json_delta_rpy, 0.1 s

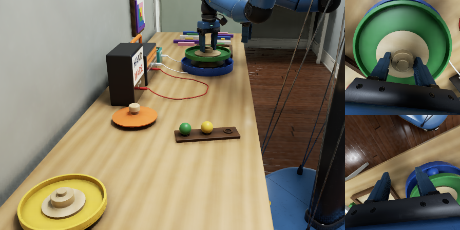R 437 13 131, 0 -1 -100, -57 82 -1, 56. L 499 188 98, 0 0 -100, 4 100 0, 52. Base. Camera -702 1090 495, 77 -45 -44, -51 -86 -1

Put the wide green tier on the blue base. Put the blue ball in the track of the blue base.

{"left": {"grip": 0.68}}
